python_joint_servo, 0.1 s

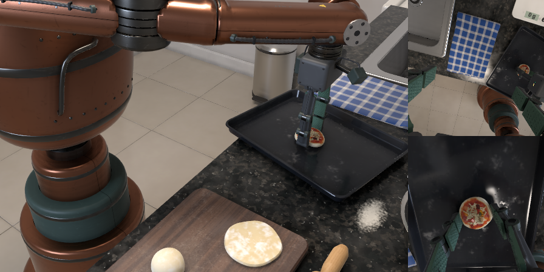R joints 97 -5 -78 23 -87 85 -134, 614 207 35, -1 0 -100, 0 -100 0, 59. L joints 118 11 101 78 72 103 113, 632 453 320, 0 0 -100, 0 -100 0, 138. Torso joints 372. Camera 895 -557 585, -49 65 -59, 80 60 -1
right.servo_j([1.700, -0.085, -1.353, 0.398, -1.518, 1.484, -2.337])
right.gripper.move(0.059)
left.servo_j([2.058, 0.193, 1.769, 1.368, 1.249, 1.793, 1.964])
left.gripper.move(0.138)
torso.move(0.372)

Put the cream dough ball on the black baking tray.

right.servo_j([1.689, -0.093, -1.359, 0.389, -1.524, 1.467, -2.340])
